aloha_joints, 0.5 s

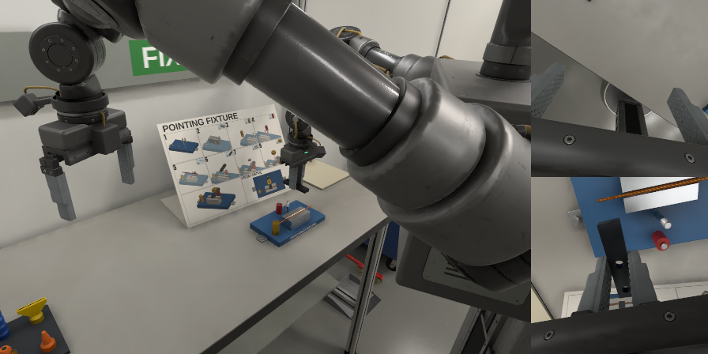R joints 104 42 -116 129 -71 -2 16, 412 -279 104, 0 0 -100, 37 93 0, 19. L joints 127 21 -126 85 -72 36 148, 583 248 301, 0 0 -100, 0 -100 0, 110. Torso joints 784. Base. Camera 181 582 575, 32 -83 -46, -93 -38 4
[2.215, 0.372, -2.208, 1.476, -1.264, 0.625, 2.578, 1.00, 1.810, 0.740, -2.021, 2.252, -1.238, -0.041, 0.278, 0.17, 0.784, 0.000, 0.000, 0.000]

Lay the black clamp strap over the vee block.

[2.216, 0.372, -2.206, 1.478, -1.264, 0.625, 2.580, 1.00, 1.780, 0.574, -1.979, 2.228, -1.231, -0.034, 0.465, 0.00, 0.784, 0.000, 0.000, 0.000]
